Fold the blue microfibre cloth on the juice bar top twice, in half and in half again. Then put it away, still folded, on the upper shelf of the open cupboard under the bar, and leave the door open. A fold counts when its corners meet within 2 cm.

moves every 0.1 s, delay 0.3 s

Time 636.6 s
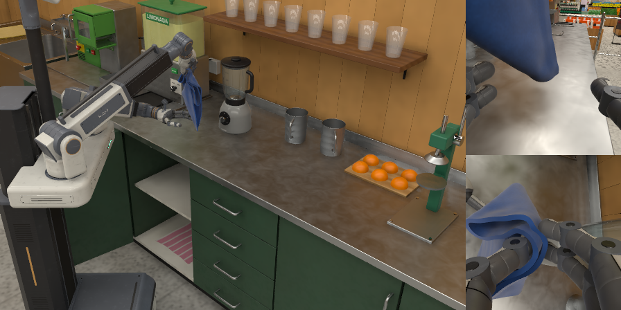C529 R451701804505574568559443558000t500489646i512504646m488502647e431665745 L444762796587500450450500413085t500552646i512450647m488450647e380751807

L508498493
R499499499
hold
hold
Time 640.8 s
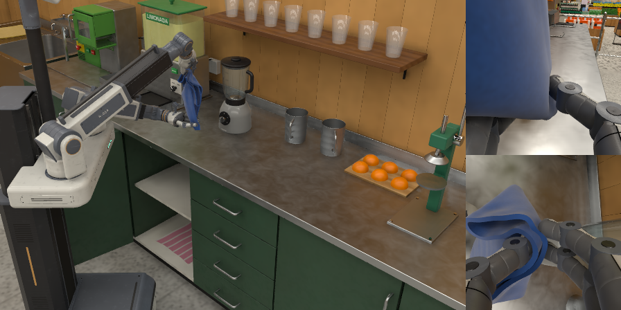C529 R450701804505574568559443558000t500489646i512504646m488502647e431665745 L456762788587500450450500413000t500509647i512494648m488494648e389751801

Lt500473484i500522488m500521488
Lm500521489
Lt500474485i500521489
hold
hold
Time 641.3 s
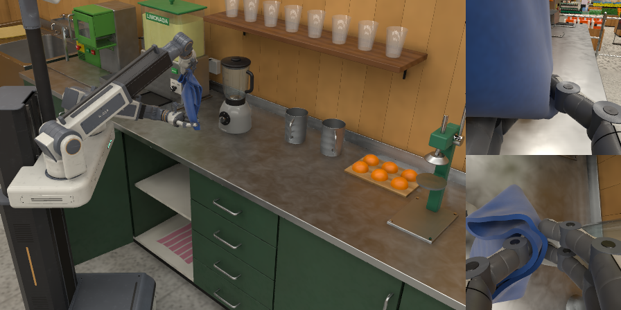C529 R450701804505574568559443558000t500489646i512504646m488502647e431665745 L456762788587500450450500413000t500508647i512495648m488496647e389751801

R499497499t500522489i500487494m500485492
R499495499t500519491i500489495m500487494
R498494500t500516493i500491497m500489495
R498493501t500514494i500493497m500491496
R499493501
R499493500t500513494i500494497m500492496
R499493500t500512495i500494498
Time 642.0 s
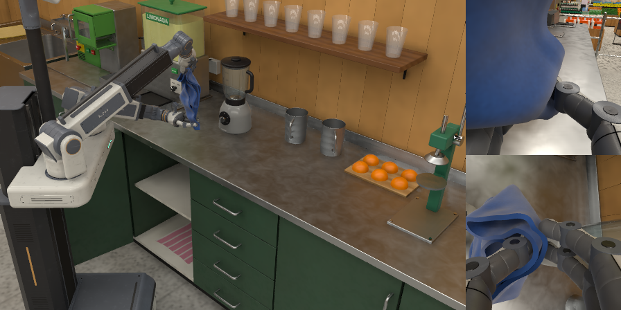C529 R450700804505574568559443558000t500489647i512504646m488503647e431663746 L456762788587500450450500413000t500508647i512495648m488496647e389751801

R499492500
R499492500i500494498m500493497
R498494500
hold
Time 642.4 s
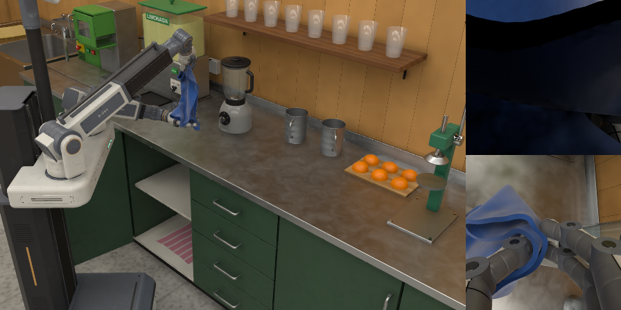C529 R450697805505574568559443558000t500488647i512505646m488503647e431661746 L456762788587500450450500413000t500508647i512495648m488496647e389751801

Ri500495498
Rt500511496
hold
hold
